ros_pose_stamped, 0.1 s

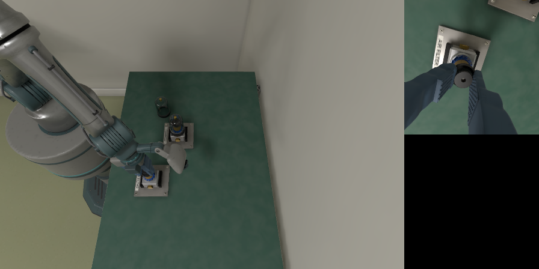R 341 -266 973, 15 -2 -99, 97 -17 15, 24. Base. Camera 474 -535 1695, 8 46 -89, 99 -15 0
pose: {position: {x: 0.3415, y: -0.2661, z: 0.9728}, orientation: {x: 0.762, y: 0.643, z: 0.049, w: 0.058}}
gripper: {position: 0.0238}
base: {forward: 0.0000, left: 0.0000, turn_left: 0.000}

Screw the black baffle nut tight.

pose: {position: {x: 0.3404, y: -0.2712, z: 0.9725}, orientation: {x: 0.875, y: 0.477, z: 0.037, w: 0.070}}
gripper: {position: 0.0163}
base: {forward: 0.0001, left: 0.0001, turn_left: 0.000}
